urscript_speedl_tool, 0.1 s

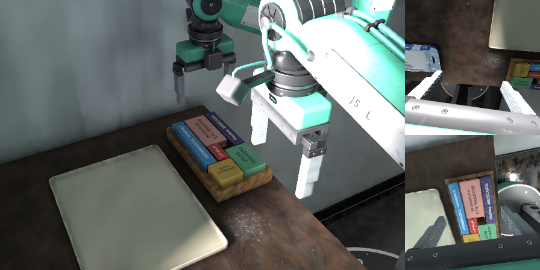R 5 476 783, -1 100 0, 88 1 48, 104. L 109 380 445, 0 100 0, -39 0 92, 110. Camera 620, 0 60 80, 100 0 0

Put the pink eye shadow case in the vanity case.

speedl(in_tool([0.008, -0.007, -0.085, 0.00, 0.00, 0.00]), a=5) # right
rq_move(0) # right
speedl(in_tool([0.000, 0.000, 0.000, 0.00, 0.00, 0.00]), a=5) # left
rq_move(0) # left
